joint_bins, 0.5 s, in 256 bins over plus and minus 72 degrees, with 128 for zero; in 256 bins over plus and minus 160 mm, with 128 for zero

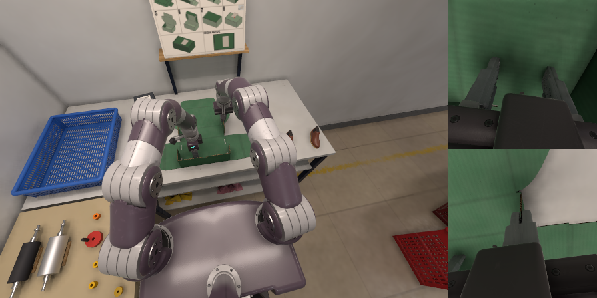R joints -6 57 10 56 0 49 7, 623 -132 84, 13 1 -99, -2 -100 -1, 2. L joints -19 50 15 82 0 33 -73, 491 43 15, 0 0 -100, -100 2 0, 58. Torso joints 687. Base. Head -11 57. Camera 8 -14 750, 53 -11 -84, -20 -98 0

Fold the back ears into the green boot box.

127 105 139 154 127 114 130 8 128 128 128 128 128 128 128 162 128 128 128 128 128 128
